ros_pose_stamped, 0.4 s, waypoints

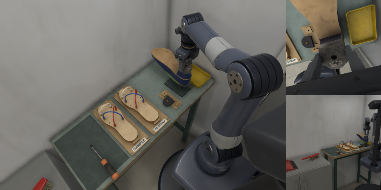R 390 -180 194, 0 -1 -100, -2 -100 1, 49. Base. Camera 56 363 884, 43 -35 -83, -70 -71 -7
pose: {position: {x: 0.3898, y: -0.1796, z: 0.1938}, orientation: {x: 1.000, y: -0.011, z: 0.001, w: 0.003}}
gripper: {position: 0.0488}
base: {forward: 0.0000, left: 0.0000, turn_left: 0.000}

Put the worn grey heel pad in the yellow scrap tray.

pose: {position: {x: 0.3905, y: -0.1802, z: 0.1988}, orientation: {x: 1.000, y: -0.011, z: 0.000, w: 0.002}}
gripper: {position: 0.0389}
base: {forward: 0.0001, left: 0.0000, turn_left: 0.000}
